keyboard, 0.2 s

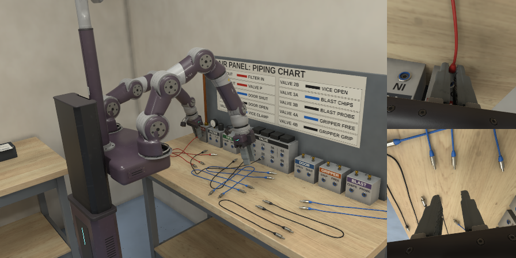R 198 658 1408, 20 97 -15, 62 -1 78, 32. L -16 754 1993, 21 96 17, -63 0 78, 12. Base. Camera 802, -2 34 94, 100 6 0

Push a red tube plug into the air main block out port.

L> d1 w1 x12
